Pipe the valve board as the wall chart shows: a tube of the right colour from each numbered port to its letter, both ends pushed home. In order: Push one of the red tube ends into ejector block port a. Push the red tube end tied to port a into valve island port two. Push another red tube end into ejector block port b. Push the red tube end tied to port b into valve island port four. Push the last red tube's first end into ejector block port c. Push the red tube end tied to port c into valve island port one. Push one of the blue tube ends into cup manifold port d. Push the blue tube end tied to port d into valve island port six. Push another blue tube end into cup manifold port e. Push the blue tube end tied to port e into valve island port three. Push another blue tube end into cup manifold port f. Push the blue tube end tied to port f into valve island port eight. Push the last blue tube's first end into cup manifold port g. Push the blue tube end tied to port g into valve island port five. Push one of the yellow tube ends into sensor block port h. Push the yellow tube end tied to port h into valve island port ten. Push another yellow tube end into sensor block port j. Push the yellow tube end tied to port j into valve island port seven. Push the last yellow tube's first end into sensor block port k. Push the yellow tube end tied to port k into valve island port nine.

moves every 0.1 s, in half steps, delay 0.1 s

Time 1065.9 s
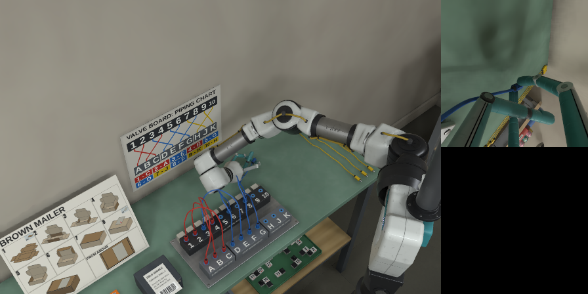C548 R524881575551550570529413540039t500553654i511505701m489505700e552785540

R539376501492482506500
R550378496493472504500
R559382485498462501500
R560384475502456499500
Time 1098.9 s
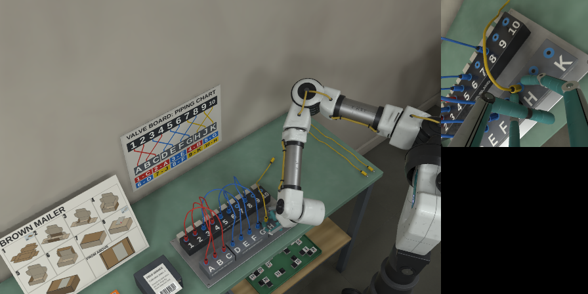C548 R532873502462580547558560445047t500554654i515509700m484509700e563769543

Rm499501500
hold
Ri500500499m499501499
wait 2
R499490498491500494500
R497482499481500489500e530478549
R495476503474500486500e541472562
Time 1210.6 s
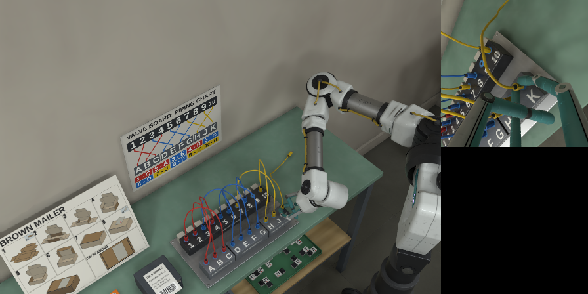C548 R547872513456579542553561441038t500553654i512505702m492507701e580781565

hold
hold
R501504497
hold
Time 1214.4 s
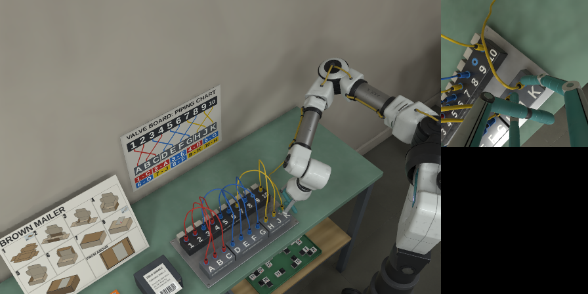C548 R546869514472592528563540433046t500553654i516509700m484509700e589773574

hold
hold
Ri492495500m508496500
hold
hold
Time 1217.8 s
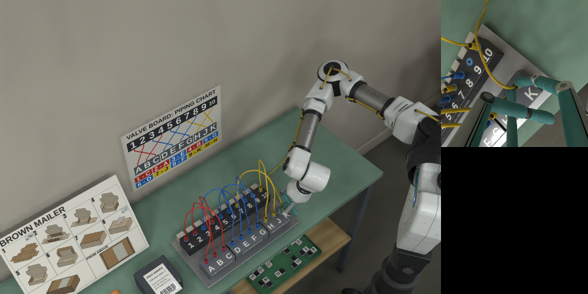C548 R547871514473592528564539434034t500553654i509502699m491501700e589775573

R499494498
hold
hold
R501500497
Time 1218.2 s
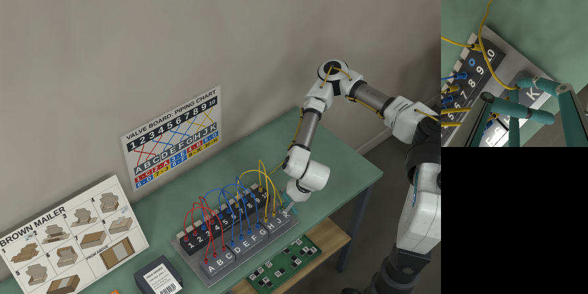C548 R546870514473592528564539434036t500553654i509506701m491505701e589774574

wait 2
Ri507504500m491505500
Ri513507500m488507499
Ri513507500m489506499
Rm494503500
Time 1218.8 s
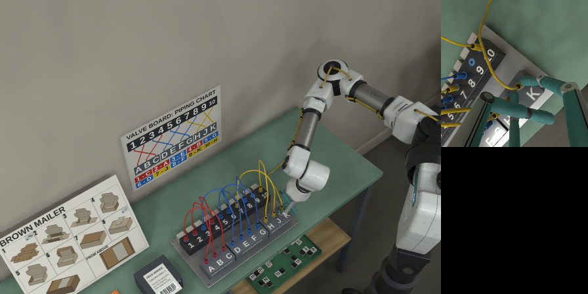C548 R546871514473592528564539434049t500553654i517511701m483510701e589775574

Ri499499499m500500499
Ri496497499m502499499
Rm503499499
Ri498498500
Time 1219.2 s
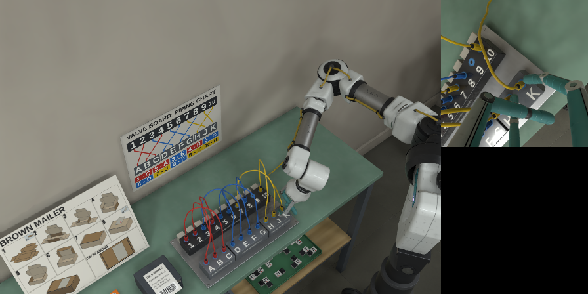C548 R546871514473592528564539433051t500553654i518511700m481510700e589775574

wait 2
R514480486
R526458473
R537424461501498497500e488462493
R541400468501494494500e498444501
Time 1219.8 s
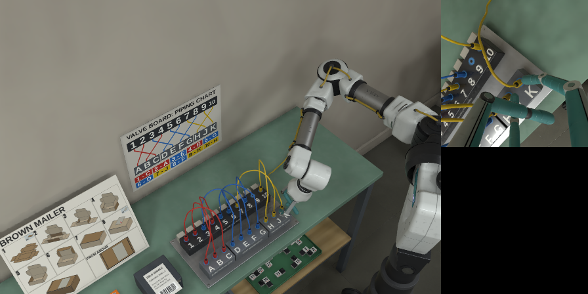C548 R549867512473592528564539433049t500553654i517510700m483510699e588772573

R529382507496482486500e553426537
R513380559491464479500
R495402609485448477500
R487434633480436477500
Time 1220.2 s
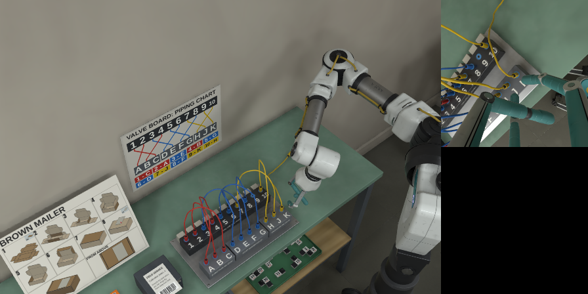C548 R553848514478595523575532442049t500553654i517510700m483510699e603761582

R484468638477434469500
R482488632478434459500
R483502619482434447500
R486512610486436439500
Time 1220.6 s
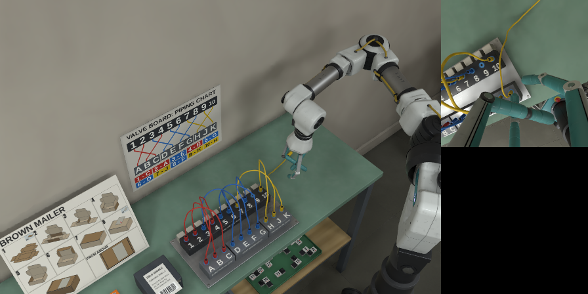C548 R552843537492600504595509471049t500553654i517510700m483510699e624763591

R493520601493438435500
R498526598499440433500
R503534594506442433500e399508459
R507542594512442435500e393510451
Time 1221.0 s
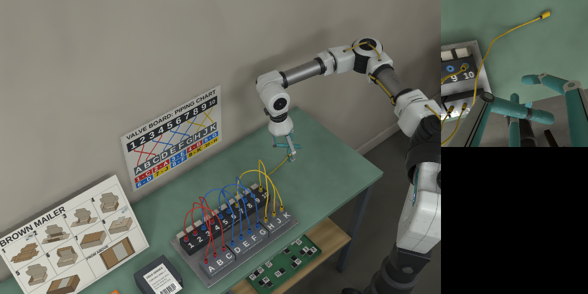C548 R552846552524597501597476503049t500553654i517510700m483510699e615764588

R510554592517442436500e385502439
R516564593523442437500e389514434
R520576588528444441500e397530431
R524588583531446446500e414552435
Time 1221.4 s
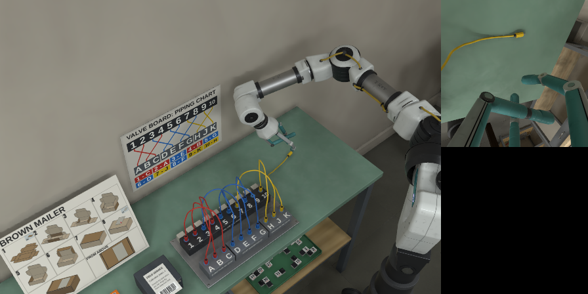C548 R556855572558577525571437531049t500553654i517510700m483510699e592767576

R524598568530454454500e428568438
R522602555526460463500e440578442
R517596539519472475500e459580453
R512586526514482486500e476576463
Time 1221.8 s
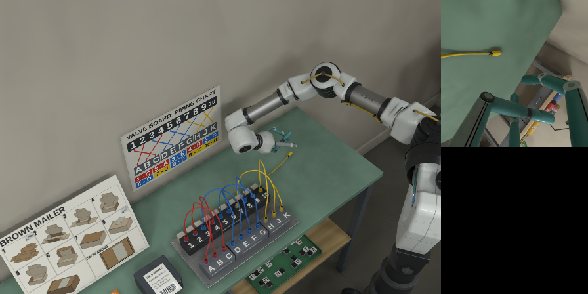C548 R560868584567556549545417534049t500553654i517510700m483510699e582775568

R508570516509490492500
R506556508507494496500
R504534502
hold
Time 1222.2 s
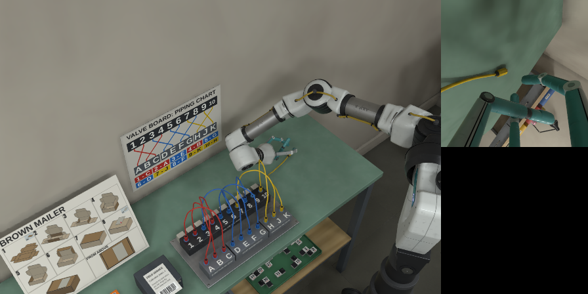C548 R561882589567547558535412531049t500553654i517510700m483510699e578788561

hold
hold
hold
hold
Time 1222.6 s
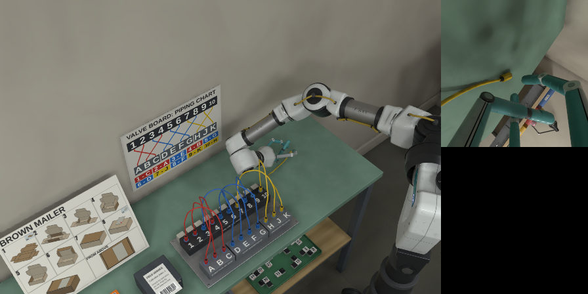C548 R561883589566547559535412531049t500553654i517510700m483510699e578788561

hold
hold
R501494497
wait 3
R499504496500498500500
R497512495
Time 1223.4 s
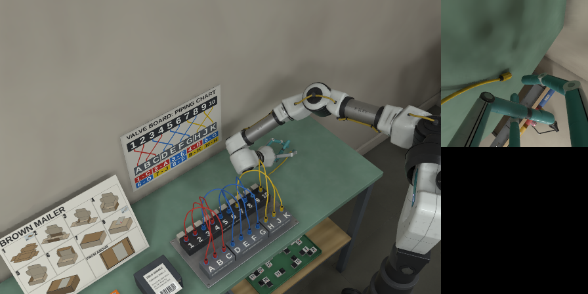C548 R561883589566547558535412531049t500553654i517510700m483510699e578788561

R496522493
R496526493
R501526497
R504524499
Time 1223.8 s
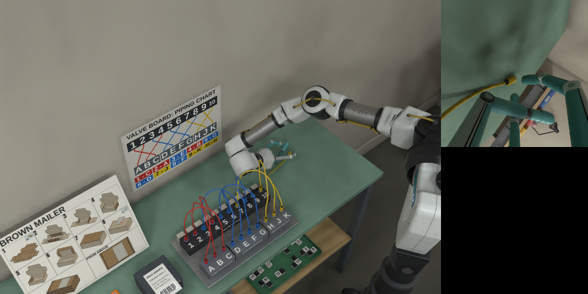C548 R561886589566547559535412532049t500553654i517510700m483510699e577791559

R507518503
R508514502
R506506501
hold
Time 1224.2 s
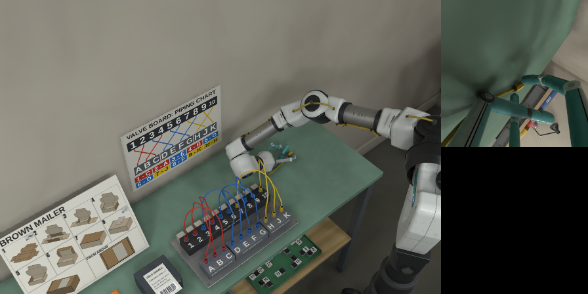C548 R561890589566547559534412532049t500553654i517510700m483510699e577793558

Rt500499502
Rt500498502
Rt500498503
Rt500497502
Ri495497501m504497501
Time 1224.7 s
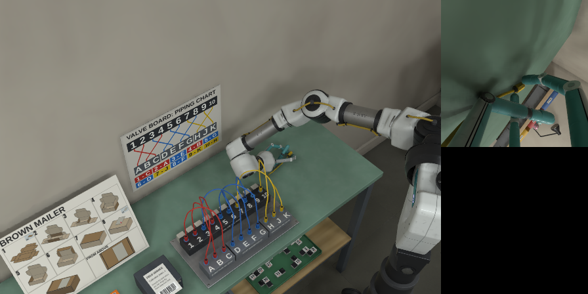C548 R561890589565548559535412532049t500553655i517510700m483510699e577793559

Rt500498501
Rt500498500i494497500m505497500
Rt500499500i494496499m507496499
Rt500499500i495497499
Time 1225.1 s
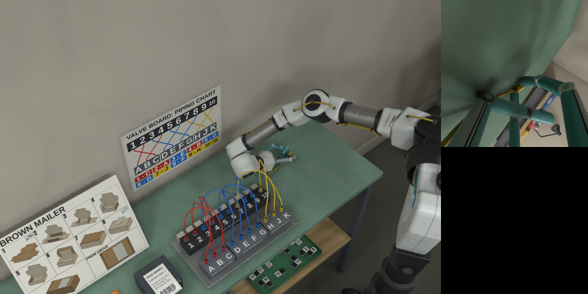C548 R561890589565548559535412532041t500553653i512507700m488507700e577793559

Ri493496498m507497499
Rt500500502i491495498m507497499
Ri491495497m508496498
Rt500500502i490495496m510496497
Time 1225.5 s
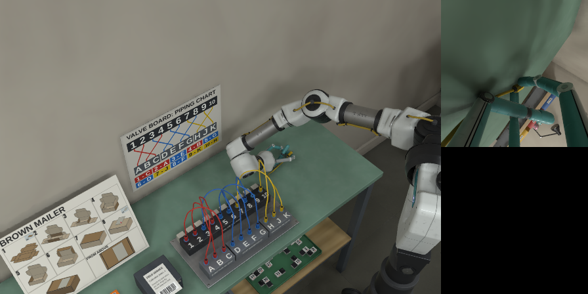C548 R561890589565548559535412532039t500553655i511506701m488506701e577793559

Rm511496496
Rt500501499i490494496
hold
hold
R502482499498500501500i493496498m504498499
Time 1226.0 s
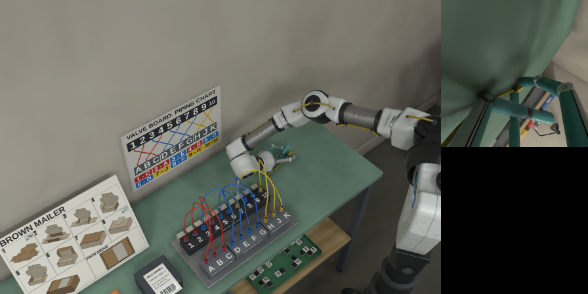C548 R561890589566547559535412531039t500554655i510506700m489506701e577794558

R502460499498502504500t500499500
R503432501496502505500m504499499
R506412501494502506500i494500498
R511394502493498507500
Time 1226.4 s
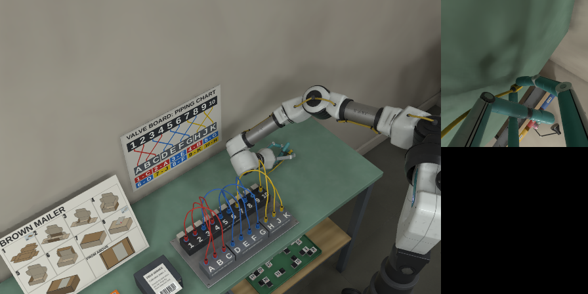C548 R561886590565549558536413532038t500553655i510503700m488505701e579789561

R517382503493492507500
R523376502493476507500
R527376497496462505500
R531380489498450501500
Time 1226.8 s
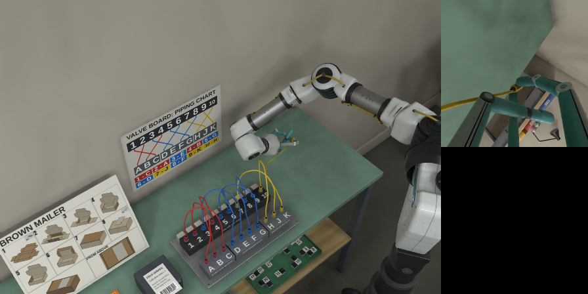C548 R563868591560554559538416538038t500553655i510504700m488505701e586773572

R530386480502446499500
R522388471503446498500
R512388463505446497500
R496388457505454497500
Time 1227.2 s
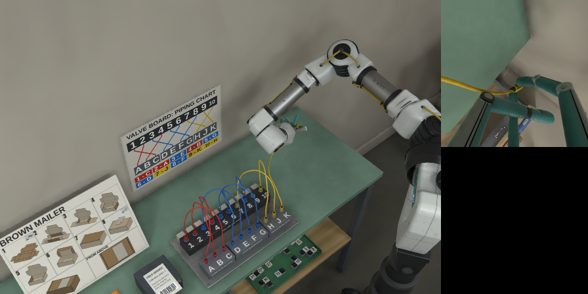C548 R566848590538555574526417549038t500553655i510504700m488505701e597757579

R481390453505464497500e512428489
R466392448503476498500e499432481
R456396445502482499500e487422466
R456400438501486497500e480418456
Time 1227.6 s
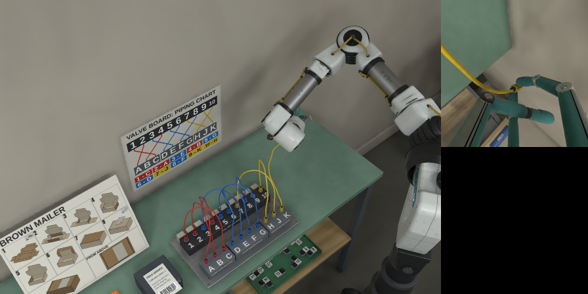C548 R563830583519553582513415552038t500553655i510504700m488505701e600744578

R461404430501490497500e473412441
R464408421502490499500e472416437
R464412416500490500500e474414428
R461420413500488500500e474418424
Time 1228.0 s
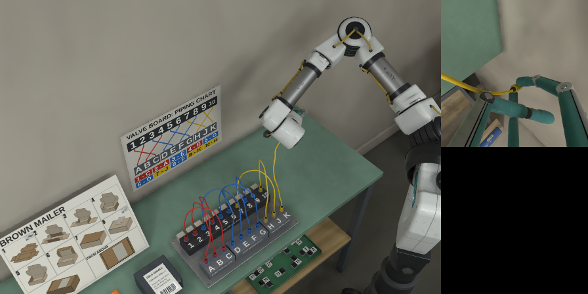C548 R555813572514553584508415552038t500553655i510504700m488505701e596730568

R456426412500488500500e475420416
R449434409500484500500e477428415
R442444409497478499500e481444424
R438458414494468499500
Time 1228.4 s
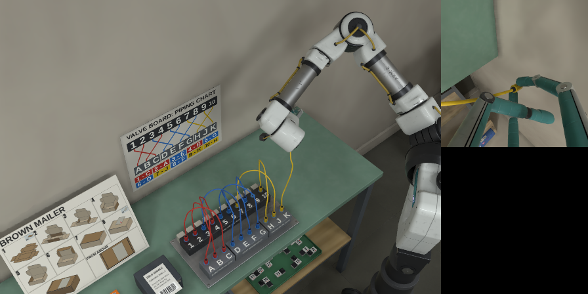C548 R547801558507553585504415553038t500553655i510504700m488505701e591716554

R435474420493456500500
R436492437490448499500
R441506448486444497500
R447520463482444495500
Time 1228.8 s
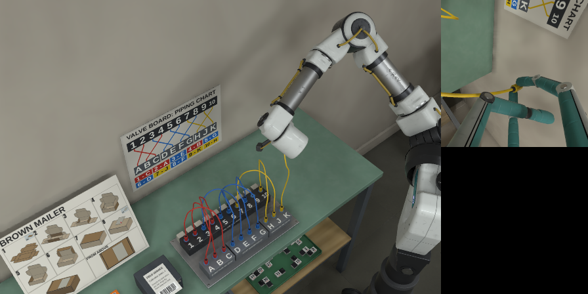C548 R535796544489556582491417555038t500553655i510504700m488505701e589710546

R449530474478446493500e531528566
R450546485471450488500
R452560496465456483500
R454570507458468477500
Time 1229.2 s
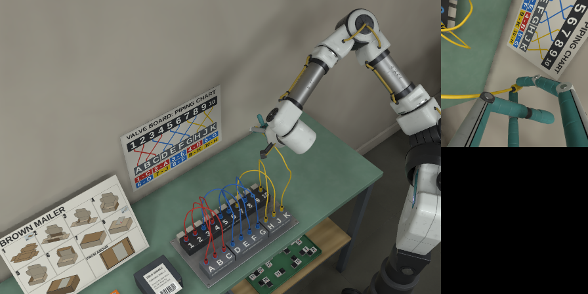C548 R523803538466568565467427560038t500553655i510504700m488505701e595716558

R458576513455478475500
R462578515451488470500
R469578518450492468500
R473574518452496467500
